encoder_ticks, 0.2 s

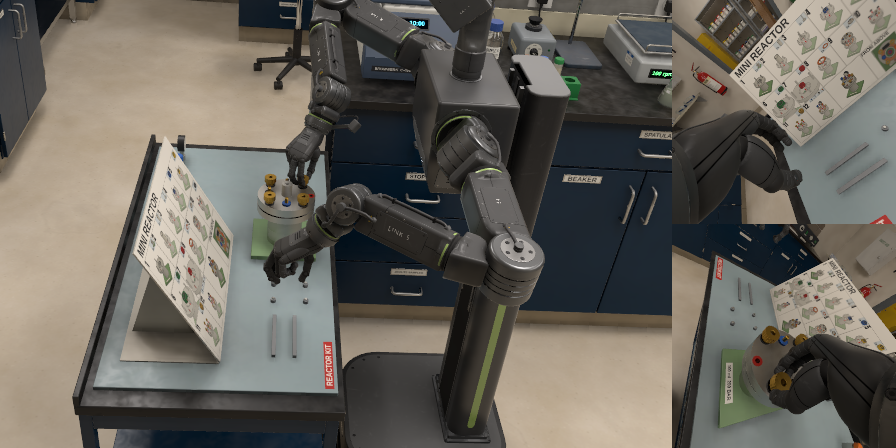R joints 111 38 -121 138 51 -46 67, 373 -34 169, -1 -2 -100, 65 76 -2, 18, tips 11 23 104, 19 52 105, 5 56 105, -9 35 47, -18 35 43. L joints 125 101 -122 132 65 -65 37, 408 371 206, 0 0 -100, -100 0 0, 33, tips 12 -17 104, 20 -62 106, 5 -62 105, -8 -34 55, -18 -33 50. Torso joints 730. Base. Camera 452 1534 1146, -8 -82 -57, -100 4 8
3307,2483,671,3615,2633,1526,2809,18,11,23,104,19,52,105,5,56,105,-9,35,47,-18,35,43,3465,3199,657,3555,2790,1311,2465,33,12,-17,104,20,-62,106,5,-62,105,-8,-34,55,-18,-33,50,730,0,0,2048

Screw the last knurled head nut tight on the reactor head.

3268,2368,729,3644,2597,1191,3278,3,14,39,99,18,45,103,5,46,102,-9,35,47,-18,35,42,3465,3199,658,3555,2790,1310,2465,32,12,-16,104,20,-62,106,5,-62,105,-9,-34,55,-18,-33,50,730,0,0,2048
